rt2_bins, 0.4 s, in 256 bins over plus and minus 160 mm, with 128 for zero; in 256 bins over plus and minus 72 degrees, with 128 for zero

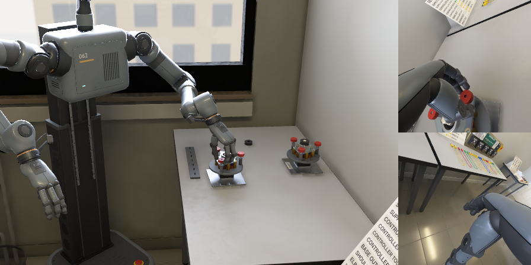R 442 -405 158, 0 0 -100, 100 0 0, 96, tips 17 -13 122, 29 106 123, 6 107 125, -18 107 121. L 537 244 115, -1 0 -100, -100 -6 2, 32, tips 17 -23 123, 26 -71 124, 6 -71 124, -13 -40 67. Base. Camera 1541 -894 883, -64 65 -40, 71 71 1

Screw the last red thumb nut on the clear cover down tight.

0 128 128 128 128 128 128 0 128 128 128 128 128 128 128 128 128 128 128 128 129 128 129 128 128 197 193 128 128 128 128 130 129 128 131 129 128 128 129 128 128 128
